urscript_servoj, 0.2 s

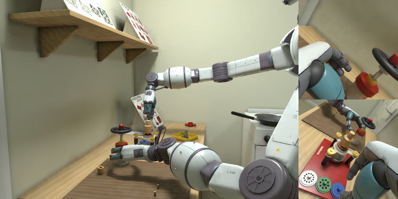R joints 91 38 -78 50 117 -80 -87, 835 -313 168, 0 0 -100, -5 100 0, 15, tips 22 33 153, 23 83 155, 9 54 93. L joints 39 36 -48 99 -25 -40 149, 791 120 82, 67 -65 -35, -70 -72 0, 77, tips 21 -9 154, 34 -106 155, 9 -107 155. Torso joints 525. Base. Camera 282 1089 457, 37 -92 -12, -93 -37 -1
servoj([1.5925, 0.6629, -1.3637, 0.8700, 2.0355, -1.4035, -1.5103]) # right
rq_move(222) # right
set_thumb([0.022, 0.033, 0.153]) # right
set_index([0.023, 0.083, 0.155]) # right
set_middle([0.009, 0.054, 0.093]) # right
servoj([0.6859, 0.6260, -0.8326, 1.7277, -0.4340, -0.7034, 2.6017]) # left
rq_move(91) # left
set_thumb([0.021, -0.009, 0.154]) # left
set_index([0.034, -0.106, 0.155]) # left
set_middle([0.009, -0.107, 0.155]) # left
set_torso([0.525])
set_base([0.000, 0.000, 0.0000])

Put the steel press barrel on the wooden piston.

rq_move(223) # right
set_index([0.023, 0.084, 0.155]) # right
servoj([0.6916, 0.6136, -0.8328, 1.7121, -0.4358, -0.6992, 2.5990]) # left
rq_move(105) # left
set_thumb([0.021, -0.015, 0.154]) # left
set_index([0.033, -0.103, 0.155]) # left
set_middle([0.009, -0.104, 0.155]) # left
set_base([0.000, 0.000, -0.0002])
